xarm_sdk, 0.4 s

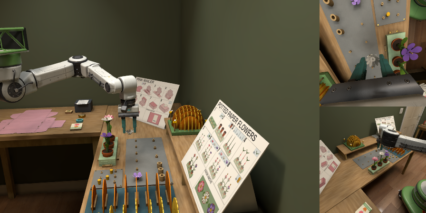R 578 -448 944, 1 0 -100, -42 91 0, 39. Base. Camera -579 -1016 1445, 90 32 -29, 33 -94 -1
arm.set_servo_cartesian([578.1, -447.6, 943.6, -179.7, 0.3, -155.3])
arm.set_gripper_position(352)
base.move(0.0, 0.0, 0.0)

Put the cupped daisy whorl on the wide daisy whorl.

arm.set_servo_cartesian([608.2, -374.7, 1011.1, -180.0, 0.3, -155.3])
arm.set_gripper_position(344)
base.move(-0.2, 0.0, 0.0)
